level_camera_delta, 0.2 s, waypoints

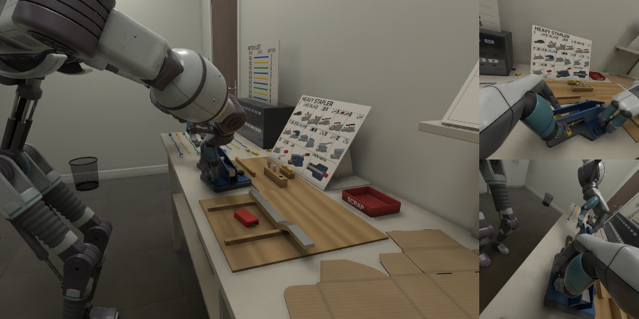R -93 342 929, -1 100 1, -35 -2 94, 12, tips 15 42 152, 35 72 153, 9 76 154. L -137 281 1131, 21 71 -67, -95 0 -30, 18, tips 21 -32 153, 23 -85 155, 9 -55 93. Camera 385, 0 30 96, 100 0 0

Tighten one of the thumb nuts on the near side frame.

R502499501500500499489t503509498i499496499m499495498 L500501500t500500500i500500500m500500500
